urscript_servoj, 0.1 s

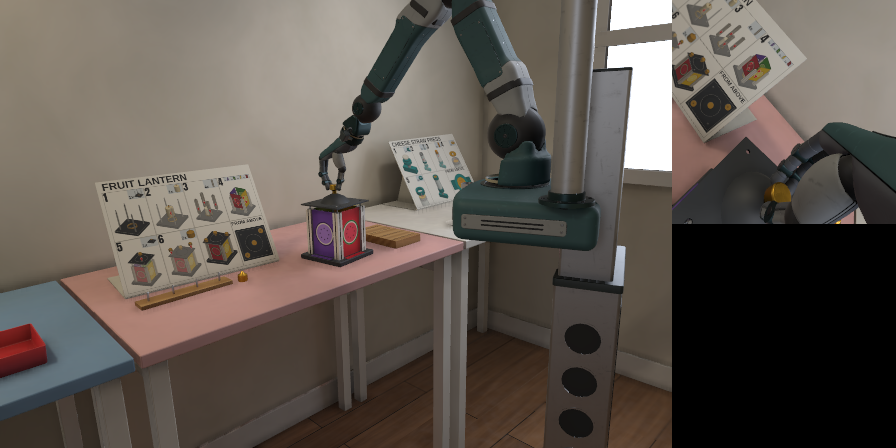R joints 11 17 123 2 -1, 558 -83 208, 0 -1 -100, 98 -18 0, 17, tips 15 30 124, 21 62 125, 4 62 125. Torso joints 691. Base. Camera -147 1109 437, 49 -84 -24, -87 -50 -4
servoj([0.1944, 0.3046, 2.1506, 0.0390, -0.0121])
rq_move(209)
set_thumb([0.015, 0.030, 0.124])
set_index([0.021, 0.062, 0.125])
set_middle([0.004, 0.062, 0.125])
set_torso([0.691])
set_base([0.000, 0.000, 0.0000])

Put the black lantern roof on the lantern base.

servoj([0.1941, 0.3101, 2.1514, 0.0322, -0.0121])
rq_move(248)
set_thumb([0.016, 0.045, 0.119])
set_index([0.020, 0.053, 0.122])
set_middle([0.005, 0.056, 0.122])
set_base([0.000, 0.000, 0.0002])
